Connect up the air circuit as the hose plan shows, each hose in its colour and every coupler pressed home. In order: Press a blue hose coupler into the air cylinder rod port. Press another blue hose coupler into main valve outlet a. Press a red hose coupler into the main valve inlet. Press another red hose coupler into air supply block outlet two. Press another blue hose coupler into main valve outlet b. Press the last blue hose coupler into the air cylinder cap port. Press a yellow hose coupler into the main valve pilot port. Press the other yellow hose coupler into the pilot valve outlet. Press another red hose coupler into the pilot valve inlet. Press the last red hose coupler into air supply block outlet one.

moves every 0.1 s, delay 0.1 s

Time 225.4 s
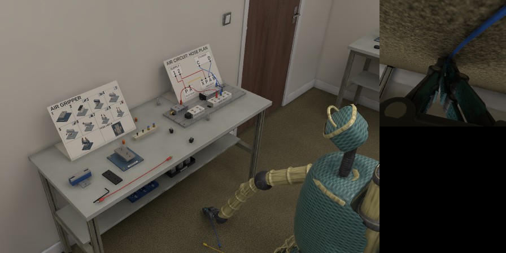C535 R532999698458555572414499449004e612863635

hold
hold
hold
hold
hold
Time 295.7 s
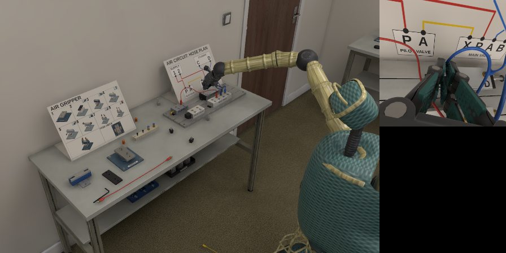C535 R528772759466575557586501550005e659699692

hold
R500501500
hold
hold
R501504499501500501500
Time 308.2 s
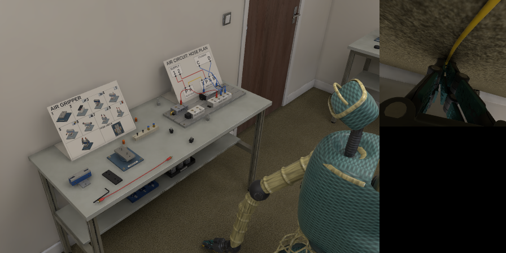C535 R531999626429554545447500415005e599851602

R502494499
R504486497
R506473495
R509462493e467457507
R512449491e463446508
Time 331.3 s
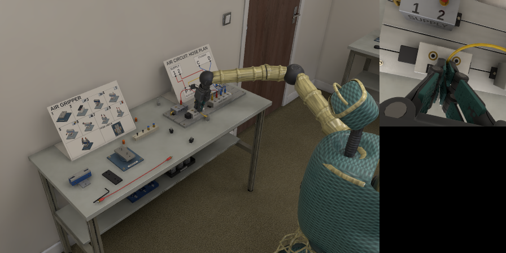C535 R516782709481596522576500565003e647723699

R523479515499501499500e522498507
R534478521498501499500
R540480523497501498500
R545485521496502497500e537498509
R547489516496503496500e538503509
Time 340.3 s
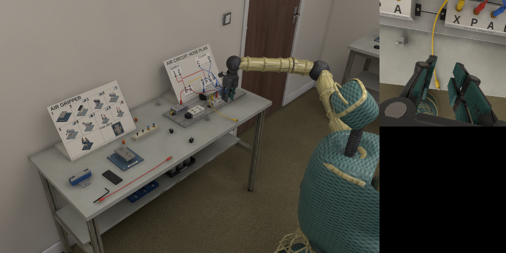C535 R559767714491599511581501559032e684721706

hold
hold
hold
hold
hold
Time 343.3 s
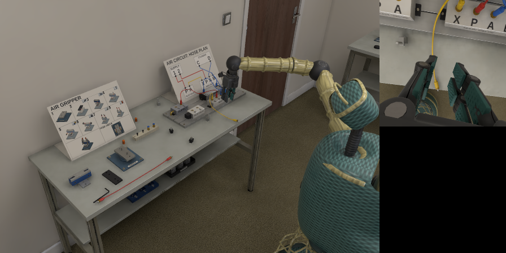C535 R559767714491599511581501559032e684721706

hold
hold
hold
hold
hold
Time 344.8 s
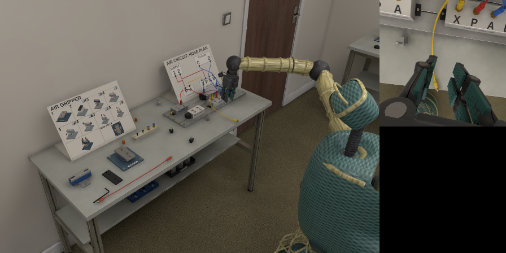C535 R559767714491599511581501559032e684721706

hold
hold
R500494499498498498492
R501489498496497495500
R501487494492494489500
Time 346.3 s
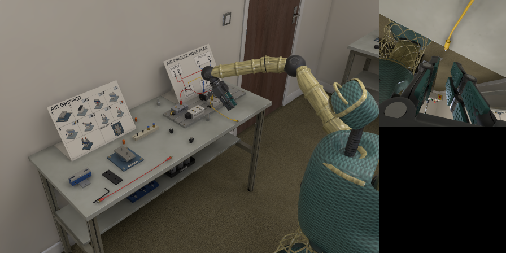C535 R565777702562573470547497588024e644706691

R505528495495496492500e470496481
R504515498498498497500e484495488
R502505498
hold
hold
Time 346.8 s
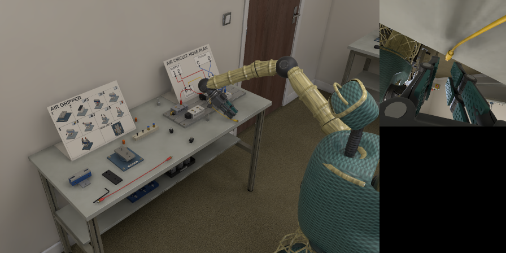C535 R567787700571563468542499591024e630704682

R500500500
hold
hold
R500500500
R501500500
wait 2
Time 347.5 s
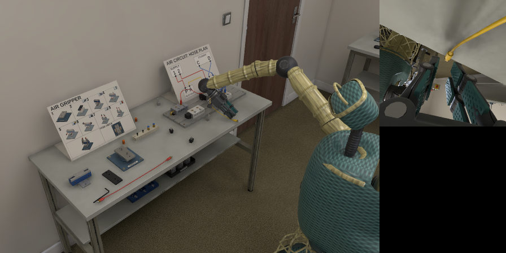C535 R567787700570564468542499591024e630704682

hold
R502503500e499498498
R504507501500501500492e497498497
R504510502e496499497
R503512502e495499496
R501511500e493499495
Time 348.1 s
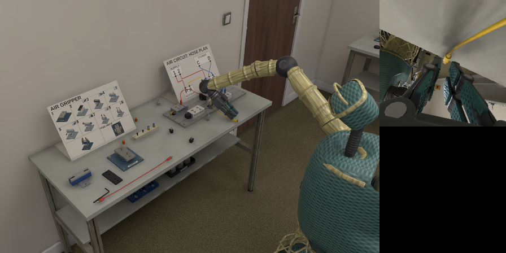C535 R568790701570563468543499590016e630704681

R500508499e494498494
Re496498496
R500501500
hold
R500500500500500500484
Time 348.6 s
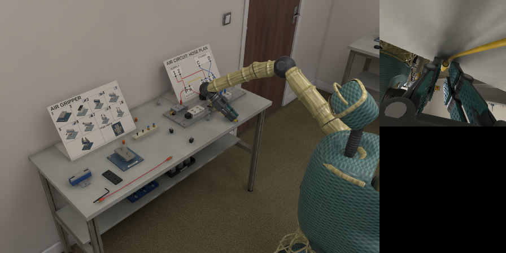C535 R569794701570563468543499590016e627703679

hold
hold
R500500499
hold
hold
R499493498502501503500
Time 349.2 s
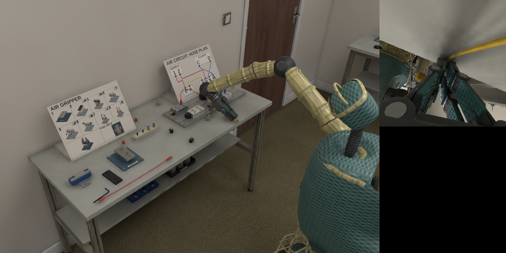C535 R569794701570563468543499590005e627703679

R496485498503502507500
R489472499506502515500
R481463502509501522500
R474459505511499526500e536465495
R470462507511498528500e537470497
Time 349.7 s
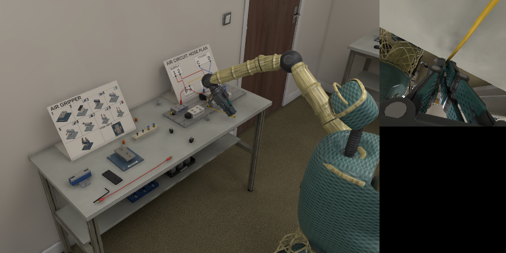C535 R564784701555579472545500589005e635692678

R468467509512497529500e537474498
R467472510512496530500
R466477510513496530500
R466482511513496531500
R466488512512496531500
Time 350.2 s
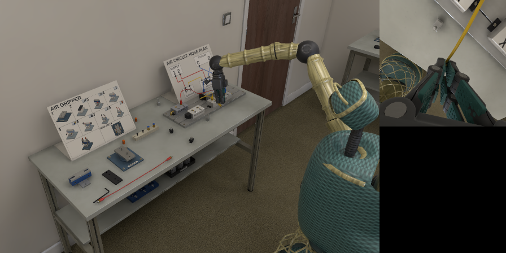C535 R547767706508600494538503592005e653680676

R466493513512496531500e532501510
R466501514512496531500
R467508514512495531500
R470516514510496527500
R475522513508497521500
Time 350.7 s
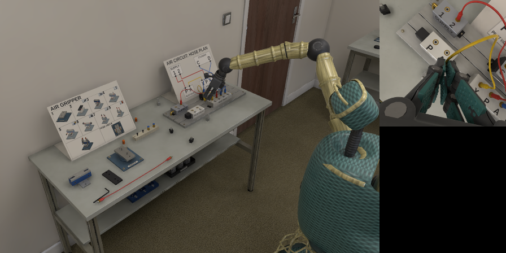C535 R528765712454588513529501596005e667680681

R484522509505499512500
R493516503
R499508500
hold
hold
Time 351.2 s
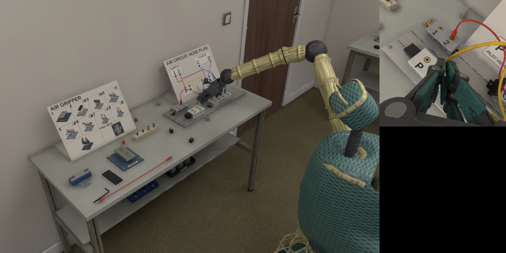C535 R520773716437576518527500596005e664682682

hold
R500503499499500500500
R500507500e501508507
R499510500e500508507
R500510500e498505503
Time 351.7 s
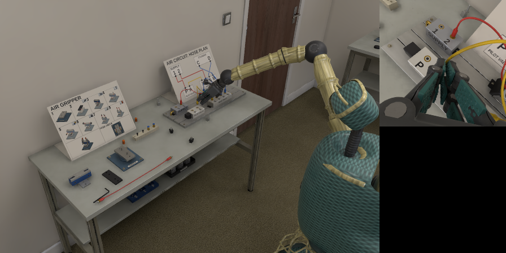C535 R520775716437576517527501596005e664684683

R500508499e497502500
R500506499e497501500
R500506500e497500500
R500507500e497501500
R500508500e497502500
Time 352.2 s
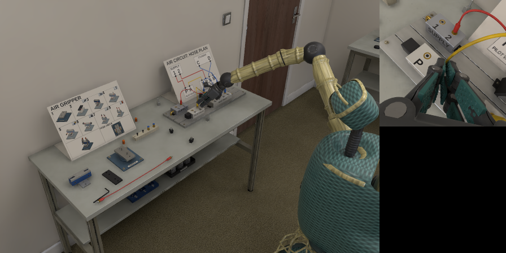C535 R520779716437576517527501596005e663685684

R500511500e496503501
R500513500e495503501
R500515500499500498500e494504502
Re495505502
hold
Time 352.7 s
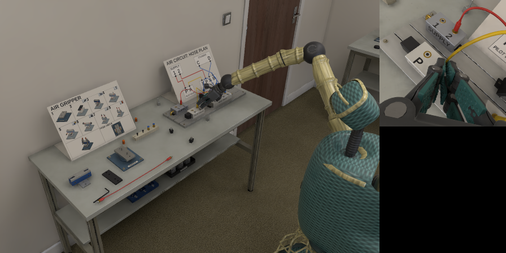C535 R520781716436574517527501596005e662685684

R500504500
R500499500
R500498500
hold
hold
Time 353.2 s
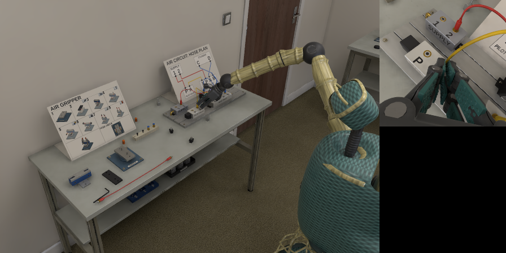C535 R520781716437576517527501596005e662685684

hold
hold
R499498500
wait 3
R500498499500500501518
hold
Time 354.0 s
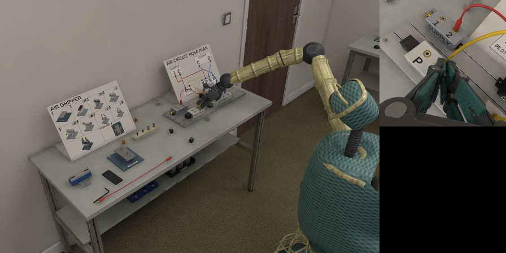C535 R520781716438576516527501596005e662686684

hold
hold
R502498499
R506494498
R513484496
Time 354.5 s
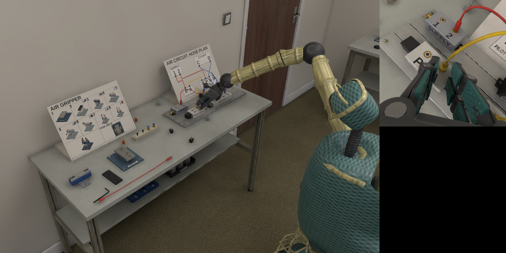C535 R521780716437576516527501596024e663685684

R521474493
R528464489500500499500
R532457485
R533454482e546483491
R533454480e546486491
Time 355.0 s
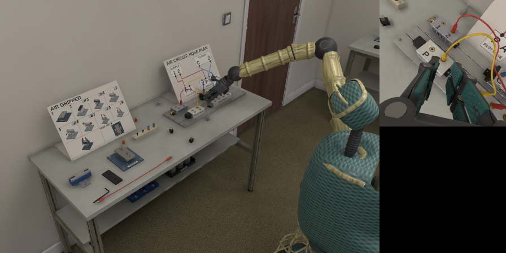C535 R533765712437576517527501596024e678677680

R532457480e543487489
R529463480e538488488
R522474485e528492491
R511487492e514497496
R503496498e504500500
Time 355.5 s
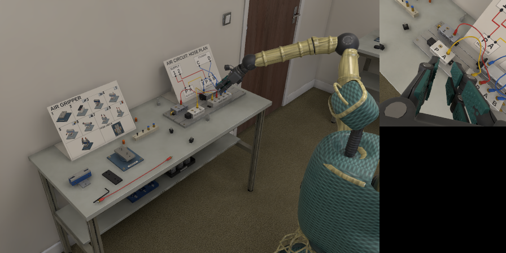C535 R549744702437576517527501596024e699670675

Re501500501
hold
hold
hold
hold
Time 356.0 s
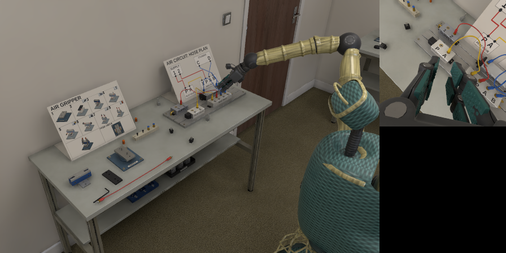C535 R550743702437576517527501596024e700669675

hold
R500501499
hold
hold
hold
B500500504
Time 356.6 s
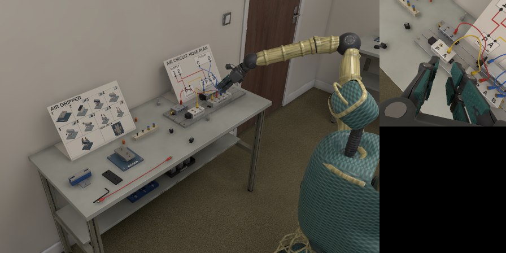C535 R550744702438576516527501596024e700669675

B500500515
B500500530
R497500498 B500500545
R497500498500499500500 B500500557
R498500498 B500500565
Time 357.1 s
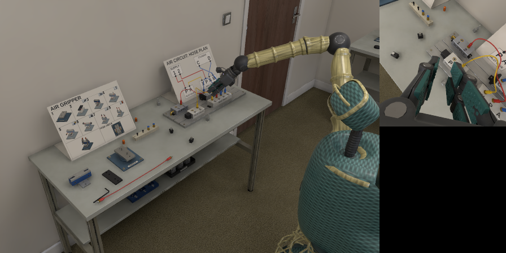C535 R532744687436576510516501599024e688670676

R499500499 B500500570
B500500571
B500500567
B500500559
B500500548
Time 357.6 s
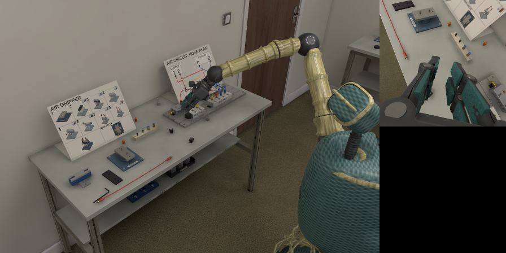C535 R496744645436576493490501600024e649670675

B500500534
R502499501 B500500518
hold
R502499502
hold
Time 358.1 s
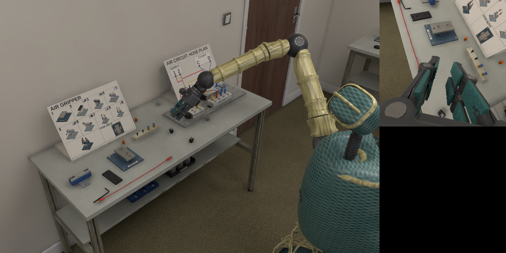C535 R487744630437576487482501598024e634670671

hold
R500500499500501500500
hold
R500499499500500500500
hold
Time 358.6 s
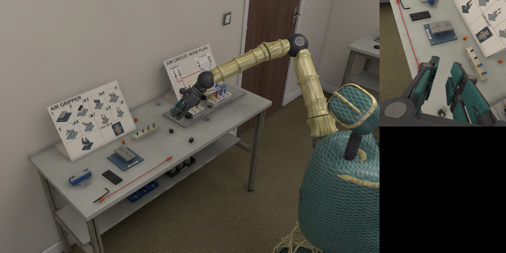C535 R487744630436576488483501599024e634670671

hold
hold
R500500499501499498500
R499501498503498495500
R496503495507497488500
